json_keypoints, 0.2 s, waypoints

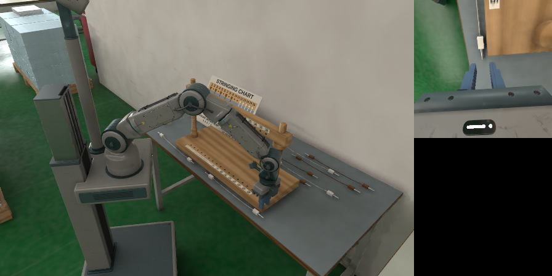R 627 -238 82, 0 0 -100, 85 53 0, 24. Base. Camera 285 -1073 977, 11 83 -55, 99 -13 0
{"arm": {"points": [627.6, -237.9, 201.6, 608.4, -249.7, 81.6, 646.0, -226.1, 81.5]}, "base": [0.0, 0.0, 0.000]}

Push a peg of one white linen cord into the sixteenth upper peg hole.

{"arm": {"points": [627.4, -238.9, 189.4, 608.2, -250.7, 69.5, 645.9, -227.0, 69.4]}}
